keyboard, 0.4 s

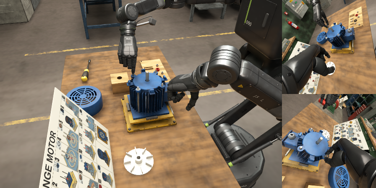R -41 488 755, 1 100 0, 3 0 -100, 3, tips 16 33 124, 15 59 126, 6 44 67, -10 42 60, -22 40 54. L 125 460 507, 0 100 0, 72 0 -69, 22, tips 15 -21 124, 15 -72 125, 6 -44 74, -10 -40 66, -21 -39 59. Base. Camera 702, -1 64 77, 100 1 0

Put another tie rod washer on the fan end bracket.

R> f2 w1 x3 thumb 0 -2 1 index 0 3 1 middle 0 0 4 ring 0 -1 3 little 0 0 2 L> w1 x1
